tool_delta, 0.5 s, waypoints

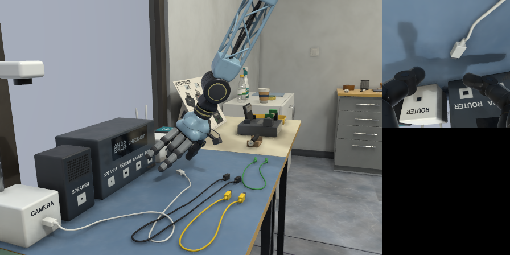R -41 333 1066, -40 88 25, -64 -7 -77, 57, tips 0 -46 172, 30 122 160, 0 35 163, -30 124 157. Camera 382, 0 21 98, 100 1 0

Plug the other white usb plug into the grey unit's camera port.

R527522505512496526474t500516486i500503497m500490497r500500500
